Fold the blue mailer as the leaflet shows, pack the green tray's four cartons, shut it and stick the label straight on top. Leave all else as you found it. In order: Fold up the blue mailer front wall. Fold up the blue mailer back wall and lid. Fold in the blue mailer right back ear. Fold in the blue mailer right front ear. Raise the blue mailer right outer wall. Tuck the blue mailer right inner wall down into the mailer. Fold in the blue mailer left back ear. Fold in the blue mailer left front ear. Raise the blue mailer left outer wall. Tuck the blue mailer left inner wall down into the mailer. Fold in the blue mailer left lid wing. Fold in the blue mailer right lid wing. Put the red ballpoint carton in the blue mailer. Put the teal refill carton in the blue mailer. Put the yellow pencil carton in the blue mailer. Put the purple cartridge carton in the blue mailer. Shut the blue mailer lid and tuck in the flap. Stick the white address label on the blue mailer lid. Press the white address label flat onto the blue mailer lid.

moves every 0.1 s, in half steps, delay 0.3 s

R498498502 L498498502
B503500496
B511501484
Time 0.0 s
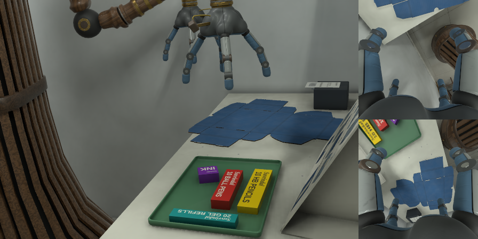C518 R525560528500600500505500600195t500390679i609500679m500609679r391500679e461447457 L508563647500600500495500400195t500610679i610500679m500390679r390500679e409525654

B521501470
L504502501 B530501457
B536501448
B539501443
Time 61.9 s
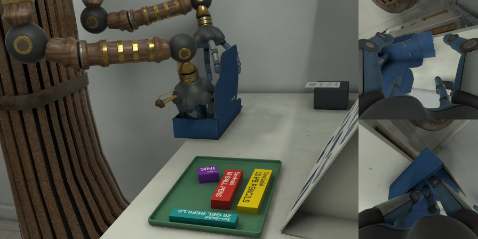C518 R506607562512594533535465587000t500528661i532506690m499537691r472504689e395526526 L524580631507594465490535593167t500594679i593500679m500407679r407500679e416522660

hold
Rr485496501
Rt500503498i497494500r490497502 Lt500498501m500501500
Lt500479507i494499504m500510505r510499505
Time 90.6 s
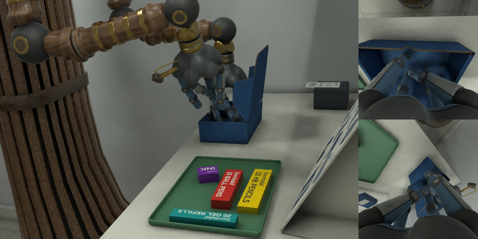C518 R511576521517590539536457583000t500526662i532505689m499540691r464504691e400526523 L529606569499600491459508591000t500473661i532495689m499465690r469496689e446526637

Ri536498489m500536488r465498488 Lr475502504
Rt500471491m500519493
Rt500490496
hold
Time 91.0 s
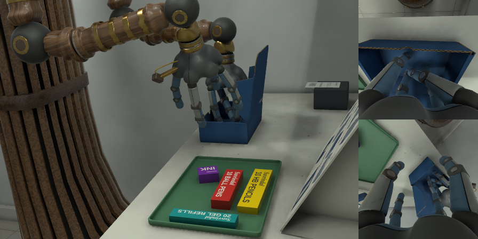C518 R511576521517590539536457583151t500420689i593501685m500591686r409501686e400526523 L530606569499600491459508591000t500473661i532495689m499465690r469496689e447526637

R502502484496506502500t500506499i496500500m500496500r504500500 L498506504
R503506453491516507500t500508500i495500500m500496500 L504470502r474502503
R505506431489524511500t500511500i491500500m500491500r509500500 L499434506494502499500
R504506423489526511500t500509500i489500500m500490500r511500500 L469412513488502485500r509500499
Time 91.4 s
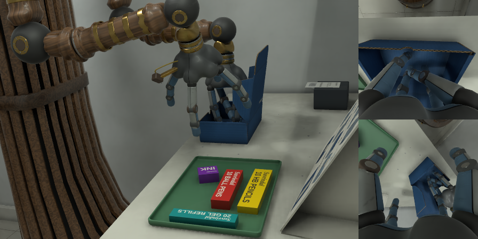C518 R511576521517590539536457583195t500391679i610500679m500609679r391500679e400526523 L529606569499600491459508591000t500473661i532495689m499465690r469496690e447526637

R500508426487526511500t500507500i489500500m500490500r511500500 L450420537481504476500r518499498
R499508428487526511500t500505499i489500499m500490499r510500499 L454438565477506470500r516499497
R503508427487524511500t500504499i489500499m500490499r510500499 L475458589477510472500r508499498
R506510425485526512500t500505500i488500500m500490500r511500500 L499476603479514476500
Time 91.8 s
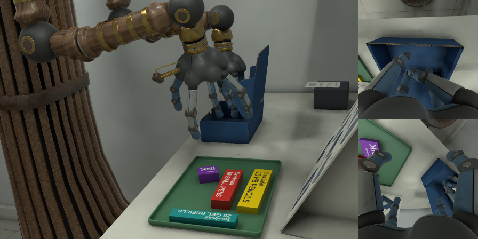C518 R513578507516594531551466579175t500404679i599500679m500599680r401500679e405526524 L528594570503599487460513591000t500473661i532495689m499465690r451498692e441527641

R508512423485526512500t500507500i487500500m500488500r512500500 L523494608484516480500r502500499e439480551
R508512423485526512500t500508500i487500500m500488500r513500500 L543508604488520483500r502500499
R506510423485526512500t500508500i488500500m500489500r512500500e555490508 L552516591492522485500r492500501
R506510423485526512500t500508500i488500500m500488500r512500500 L554520575497520486500
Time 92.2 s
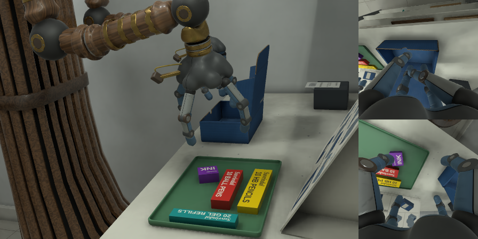C518 R513580491513597519568477570156t500410679i584500678m500586679r415500679e413525526 L523584587520593471472534590000t500473661i532495689m499465690r474497689e417523657

R504512425487526511500t500509500i488500500m500488500r512500500 L546518558501516488500
R504518421485526512500t500509500i488500500m500488500r512500500 L530512537501510492500
R503532433487522509500t500510500i488500500m500488500r512500500 L514506521502506496500
R502550462491512507500t500512500i488500500m500488500r512500500
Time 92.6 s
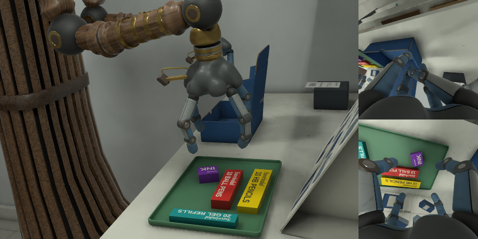C518 R515583473507599509582490557131t500421679i569500679m500571679r430500679e425523527 L534587606525589461490542590000t500473661i532495689m499465690r478497688e416522661

R498554484494506503500t500512500i495500500m500489500r505500500
R498538496t500512500i495500500m500494500r505500500
R498522502t500512500m500496500r504500500
Rt500502500i495500499m500495499r505500499
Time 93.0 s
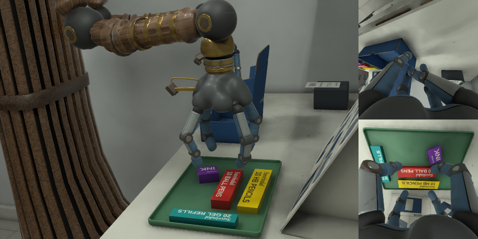C518 R515590459500600501590500544103t500434679i554500679m500556679r445500679e435520525 L539589611526588460497542591000t500473661i532495689m499465690r476497688e418523660

Rt500508497i484500495m500483495r517500495 L500500500
Rt500503500i500500501m500501500r501500500
R498500500t500508499i493500499m500493498r507500499
Rt500500501i508500502m500508502r492500502
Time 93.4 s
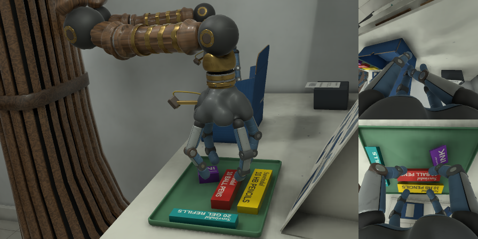C518 R515596459500600500590500543082t500447679i549500678m500549679r450500679e435520525 L538589611526588460497542591000t500473661i532495689m499465690r476497688e418523660

Rt500499501i506500501
R496498500
hold
hold
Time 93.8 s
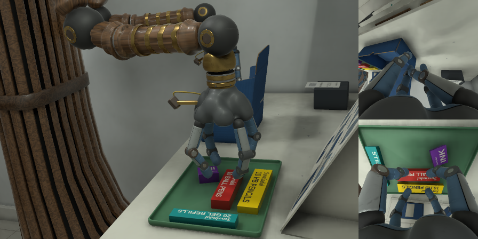C518 R515596459500600500590500543069t500453678i542500677m500542677r457500677e435520525 L539589611526588460497542591000t500473661i532495689m499465690r476497688e418523660

hold
R495524494t500501500i499500500m500499500r501500500
R495548490t500504499i494500499m500494499r505500499
R495550492t500501500i500499500m500501500r499500500
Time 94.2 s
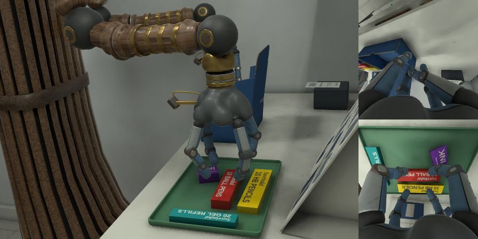C518 R515596459500600500590500543078t500451679i549500679m500548678r451500678e434520525 L539589611526588460497542591000t500473661i532495689m499465690r476497688e418523660

R498536496t500503499i496500499m500496499r504500499
R498526500t500501501i499500501m500499501r500500501
R498518502t500504501i497500501m500497501r502500502
R498510500i497500501m500497501r502500502
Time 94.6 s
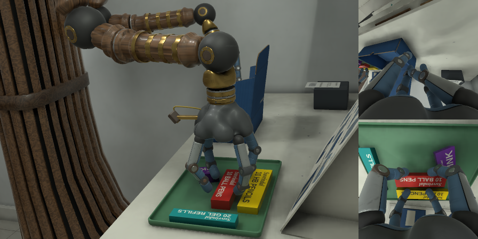C518 R515604458500600500590500543073t500453678i546500678m500546678r453500678e435520524 L539589611526588460497542591000t500473661i532495689m499465690r476497688e418523660

Rt500502500i498500500m500498500r502500500
Rt500506498i492501497m500491497r508501497
Rt500504500i498501500m500497500r504501500
Rt500504501i501500501m500500501r504500501
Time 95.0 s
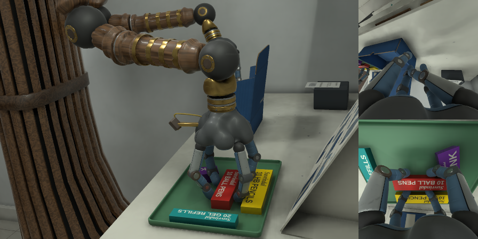C518 R515608457500600500590500543066t500457679i542499679m500543679r456499679e436520523 L539589611526588460497542591000t500473661i532495689m499465690r476497688e418523660

Rt500501500i498500500m500498500r501499500
Rt500505497i492500497m501491496r507499496
Rt500508495i486500495m501485494r512499494
Rt500509496i488501495r512499495
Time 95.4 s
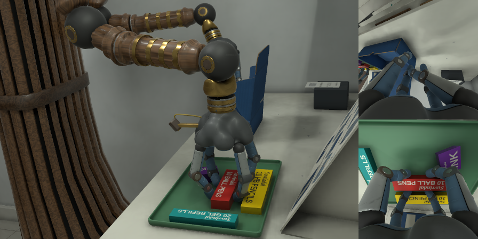C518 R515608457500600500590500543061t500461680i541500679m500541679r460501679e436520523 L539589611526588460497542591000t500473661i532495689m499465690r476497688e418523660

Rt500508497m501488496
Ri490502496
R498492500
R498466500
R498436502e503498510
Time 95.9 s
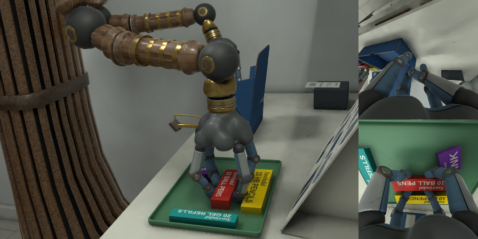C518 R515609457500600500590500543056t500462678i537499677m499538677r461501677e436520523 L539589611526588460497542591000t500473661i532495689m499465690r476497688e418523660

R499410506
R498404518
R489426549500502502500
R484456582i490503496r511497496
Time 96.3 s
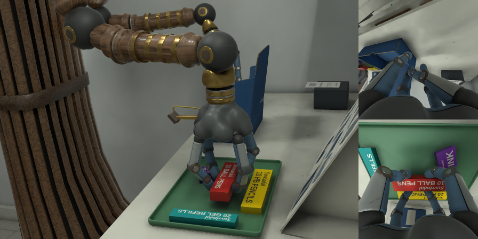C518 R515602457500600500590500543056t500462678i537499677m499538678r461501677e435520524 L539589611526588460497542591000t500473661i532495689m499465690r476497688e418523660

R482480598
R481494605502502500500
R479498607
R479500609
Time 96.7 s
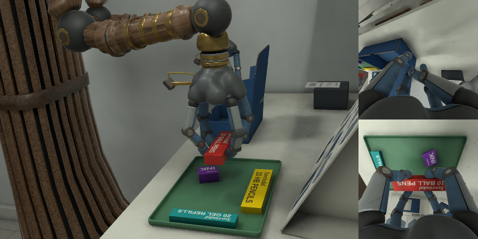C518 R513586467500600499591501542056t500462678i537499677m499538678r461501677e427522527 L539589611526588460497542591000t500473661i532495689m499465690r476497688e418523660

R481500609
R481500607i491504497m502489496
R481498607504502502500
R483498608
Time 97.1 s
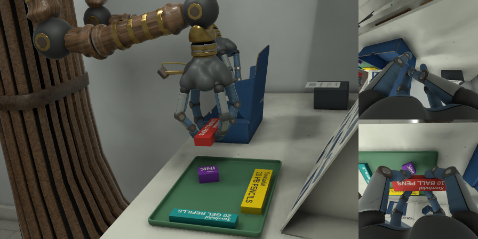C518 R509585490500600498591500541056t500462678i537499677m499538678r461500677e411525527 L539589611526588460497542591000t500473661i532495689m499465690r476497688e418523660

R493500609
R505502608502500500500
R519504605
R529504604
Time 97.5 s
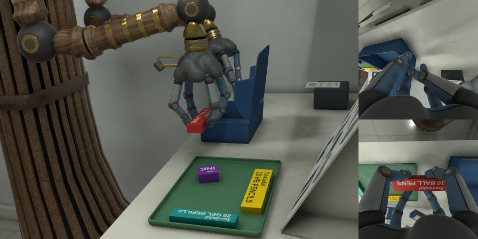C518 R506584513500600499592500540056t500462678i537499677m499538678r461500677e403526525 L539589611526588460497542591000t500473661i532495689m499465690r476497688e418523660

R535502603m503488495r511496496
R537502601
R540502592
R543504584
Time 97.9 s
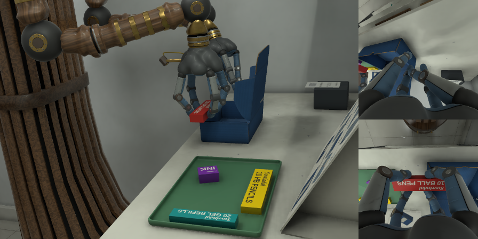C518 R510585536500600499592500540056t500462678i537499677m499538678r461500677e406526529 L539589611526588460497542591000t500473661i532495689m499465690r476497688e418523660

R543504568e549490545
R539504550
R528502533
R516500516
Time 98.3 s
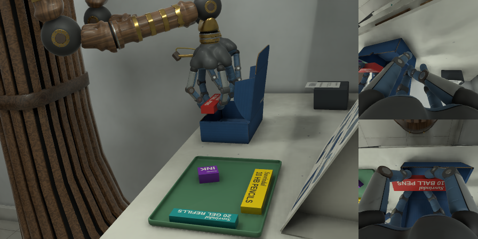C518 R519586557499600499592501540056t500462678i537499677m499538677r461500677e417524537 L539589611526588460497542591000t500473661i532495689m499465690r476497688e418523660

R507500505
R500498500
hold
Ri491505497m504489496r511496496
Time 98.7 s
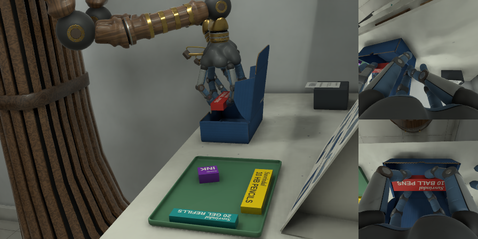C518 R526587565499600499592501540056t500462678i537499677m499537677r461500677e424522543 L539589611526588460497542591000t500473661i532495689m499465690r476497688e418523660

R500502498
R519516490
R539534484
R533552487
